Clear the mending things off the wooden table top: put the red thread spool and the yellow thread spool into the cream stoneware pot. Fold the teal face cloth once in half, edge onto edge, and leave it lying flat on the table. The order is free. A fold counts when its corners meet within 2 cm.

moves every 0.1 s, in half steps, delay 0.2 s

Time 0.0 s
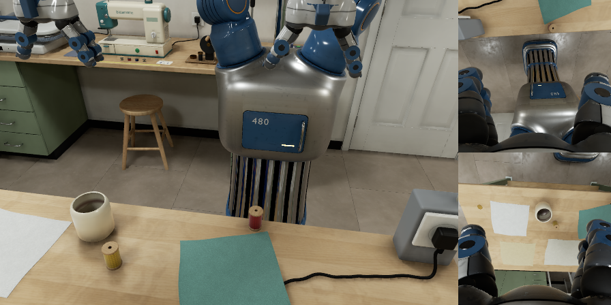C534 R420547408501600501599499484114t500428616i515570617m485570617e449477479 L538547393501600500401501516115t500572616i515429617m485429617e582467450

hold
R505504493t500505500i500494500m500494500
R511512482t500511500i500488500m500488500
R514522471t500511500i500489500m500489500
R517528465t500510499i500490499m500490499
R519532461t500510499i500490499m500490499
R520534457t500511500i500489500m500489500
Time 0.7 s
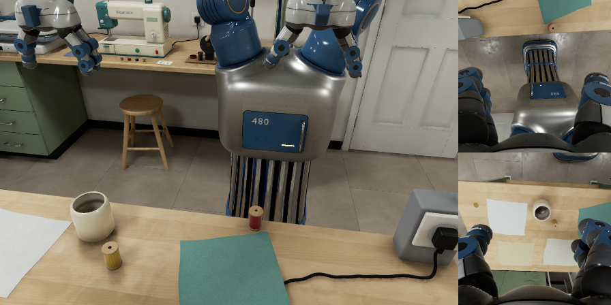C534 R422551404501600501599499484098t500439617i515559618m485559618e448479476 L538547392501600500401501516115t500572616i515429617m485429617e582467450

R522538456t500502500i500499500m500499500
R525544456t500509500i500493500m500493500
R523548454t500504500i500496500m500496500
R522552453t500504500
R523554454t500506500i500495500m500495500
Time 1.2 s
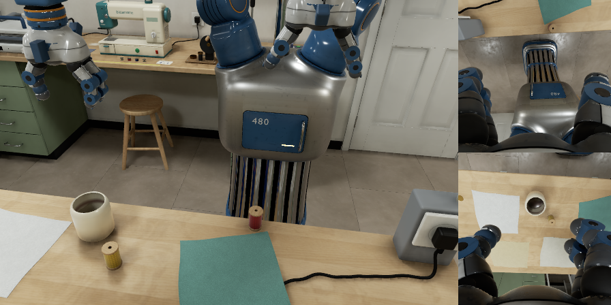C534 R428562391501600502599499484077t500450616i515549618m485549618e447486465 L538547392501600500401501516115t500572616i515429617m485429617e582467450

R523556454t500513498i500490499m500490499
R522558456t500499500i500500499m500500499
R523560457t500496500i500503500m500503500
R520560460
R520560463
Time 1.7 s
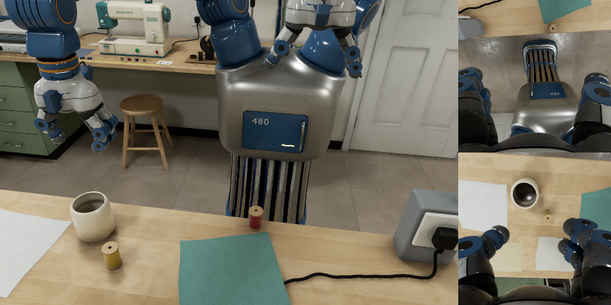C534 R435580377501600502599499484066t500455616i515544617m485544617e448500449 L538547392501600500401501516115t500572616i515429617m485429617e582467450

R518558470i500501500m500501500
R518554473
R515550475
R512548478
R509542481
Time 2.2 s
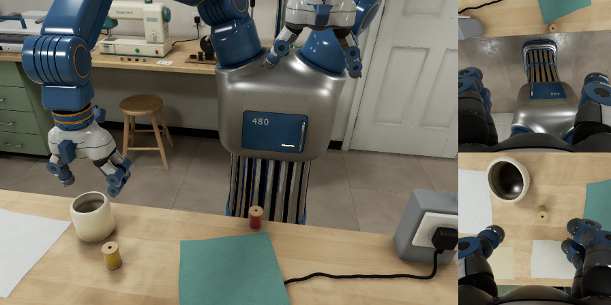C534 R440594369501600502599499484071t500452616i515546617m485546617e450511441 L538547392501600500401501516115t500572616i515429617m485429617e582467450

R508534485
R505520490
hold
R501500501
hold
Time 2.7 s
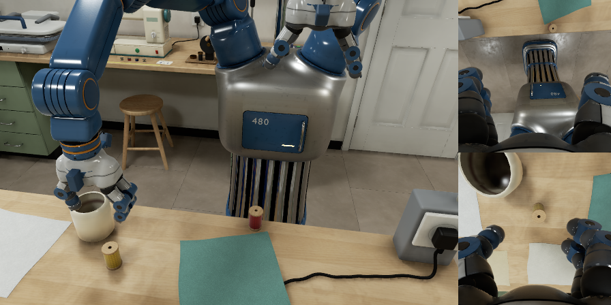C534 R442604364501600501599499484071t500452616i515546617m485546617e453520436 L538547392501600500401501516115t500572616i515429617m485429617e582467450

hold
R500506497
R500516492
R502526487
R503534486
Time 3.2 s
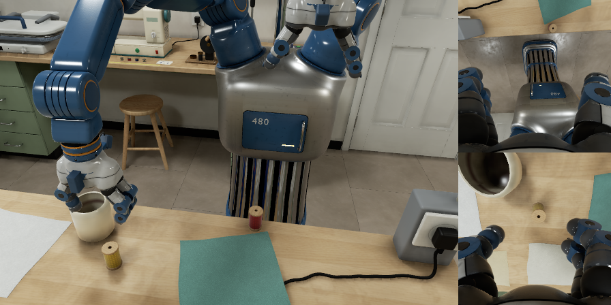C534 R442605364501600501599499484071t500452616i515546617m485546617e453522435 L538547392501600500401501516115t500572616i515429617m485429617e582467450

R505542487
R503546489
R500546492
R500546494
R501546499
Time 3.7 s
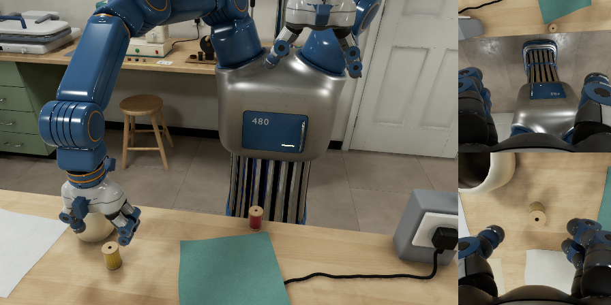C534 R443616360501600502599499484071t500452616i515546617m485546617e456531431 L538547392501600500401501516115t500572616i515429617m485429617e582467450

R503544500
R500536500
R500530500
R500520500
hold
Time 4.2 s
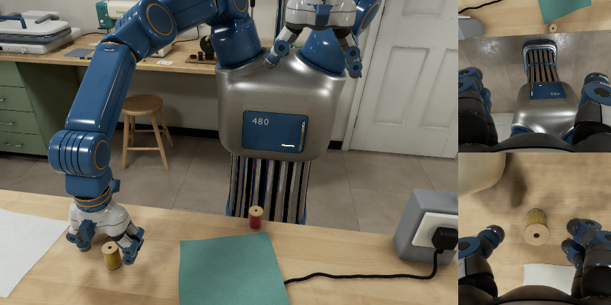C534 R443629360501600501599499484071t500452616i515546617m485546617e459544429 L538547392501600500401501516115t500572616i515429617m485429617e582467450

hold
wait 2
Rt500503500i500497500m500497500
Rt500505500i500495500m500495500
Ri500495500m500495500
Rt500505500i500495500m500495500
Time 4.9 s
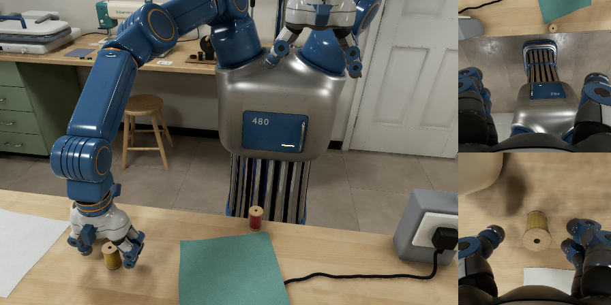C534 R443630360501600501599499484069t500453616i515545617m485545617e459544429 L538547392501600500401501516115t500572616i515429617m485429617e582467450

Rt500505500i500495500m500495500
Rt500505500i500495500m500495500
Rt500505500i500495500m500495500
Rt500505500i500495500m500495500
Rt500505500i500495500m500495500
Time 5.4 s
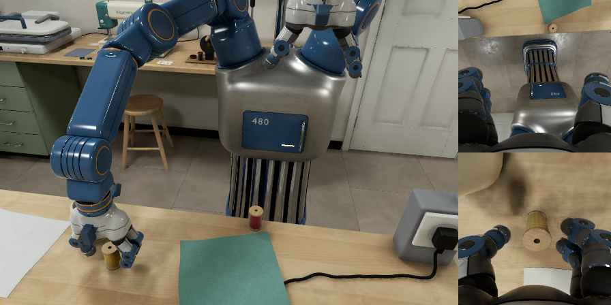C534 R443629360501600501599499484054t500461616i515538617m485538617e459544429 L538547392501600500401501516115t500572616i515429617m485429617e582467450

Rt500505500i500495500m500495500
Rt500505500i500495500m500495500
Rt500505500i500495500m500495500
Rt500505500i500495500m500495500
Rt500506500i500495500m500495500
